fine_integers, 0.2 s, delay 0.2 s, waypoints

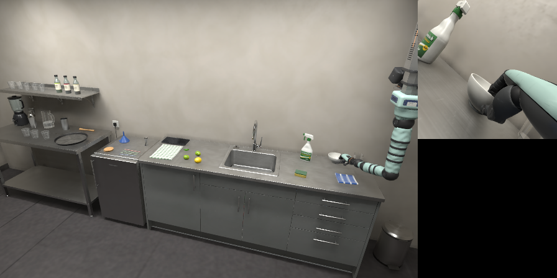R 455 208 51, 55 23 -80, 74 30 60, 0, tips 15 38 124, 21 52 126, 5 52 125, -12 58 121, -34 73 109. Base. Camera -1889 769 1172, 88 26 -40, 29 -96 1
45479,20773,5118,14991,22329,7401,0,1486,3776,12362,2087,5246,12574,500,5196,12532,-1172,5763,12092,-3356,7323,10936,0,0,0

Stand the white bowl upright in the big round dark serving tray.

43669,20629,11651,14384,21561,8496,0,1884,6380,11161,1987,3541,11813,500,4491,12115,-1172,5510,12058,-3448,7135,10937,2,1,0
